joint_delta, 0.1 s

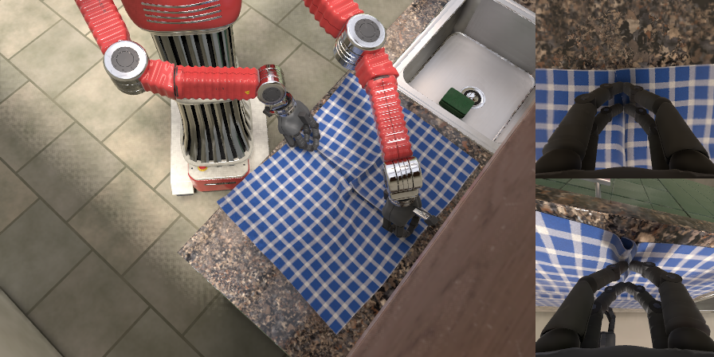R joints 79 -18 -95 69 61 -58 -53, 455 321 941, 28 44 -85, -84 54 1, 0, tips 18 -2 147, 18 13 147, -18 5 148, -18 -5 148. L joints 78 37 -76 33 -114 67 -50, 712 536 934, 28 23 -93, 64 -77 0, 0, tips 18 2 147, 18 -7 148, -18 -9 148, -18 6 147. Torso joints 490. Camera 950 166 1990, -35 3 -93, 8 100 0

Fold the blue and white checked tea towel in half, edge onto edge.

R515504513515508484503500t500514493i500480491m500477488r500523488 L498497500494500497498500t500473483i500537474m500538475r500463475
